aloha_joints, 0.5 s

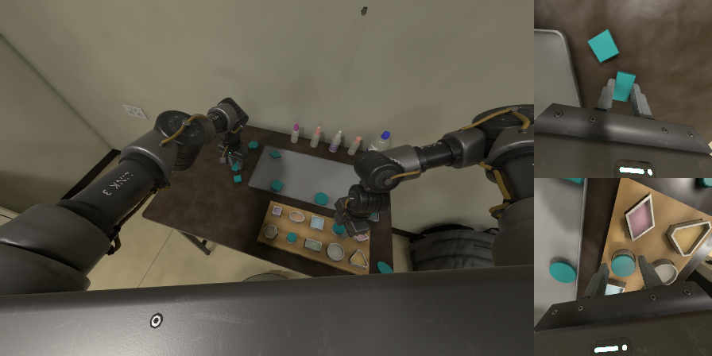R joints 80 40 -118 130 -67 -28 76, 332 -267 52, 0 1 -100, -98 -18 0, 52. L joints 77 -9 -126 25 -62 23 104, 643 103 20, 0 0 -100, 51 86 0, 28. Torso joints 754. Base. Camera 121 -4 688, 56 -3 -83, -5 -100 0
[1.342, -0.164, -2.203, 0.440, -1.078, 0.409, 1.815, 0.26, 1.401, 0.705, -2.066, 2.277, -1.165, -0.482, 1.318, 0.47, 0.754, 0.000, 0.000, 0.000]

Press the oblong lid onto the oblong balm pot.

[1.407, -0.025, -1.989, 0.776, -1.162, 0.169, 1.875, 0.16, 1.461, 0.692, -2.049, 2.328, -1.206, -0.430, 1.407, 0.48, 0.754, 0.000, 0.000, 0.000]
